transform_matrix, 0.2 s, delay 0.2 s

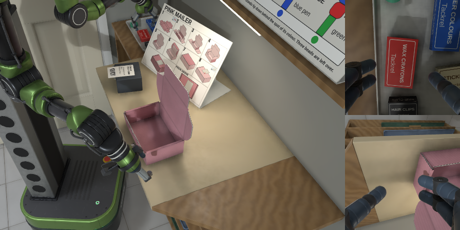R 436 -363 132, 30 43 -85, -55 81 21, 43, tips 0 -31 145, 12 29 146, -12 29 146. L 342 575 74, -5 13 -99, 94 35 0, 72, tips 0 45 146, 12 -44 147, -12 -44 147. Base. Camera 542 -976 961, -2 71 -70, 100 4 1
right matrix: -0.777 -0.552 0.303 0.436 -0.403 0.806 0.434 -0.363 -0.483 0.215 -0.849 0.132; gripper: 0.043; thumb: 0.000 -0.031 0.145; index: 0.012 0.029 0.146; middle: -0.012 0.029 0.146
left matrix: -0.343 0.938 -0.050 0.342 0.930 0.346 0.125 0.575 0.135 -0.003 -0.991 0.074; gripper: 0.072; thumb: 0.000 0.045 0.146; index: 0.012 -0.044 0.147; middle: -0.012 -0.044 0.147
base: 0.000 0.000 0.000

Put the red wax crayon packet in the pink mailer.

right matrix: -0.777 -0.552 0.303 0.436 -0.404 0.806 0.433 -0.363 -0.483 0.214 -0.849 0.132; thumb: 0.000 -0.030 0.145
left matrix: -0.349 0.936 -0.050 0.349 0.927 0.352 0.126 0.570 0.136 -0.002 -0.991 0.029
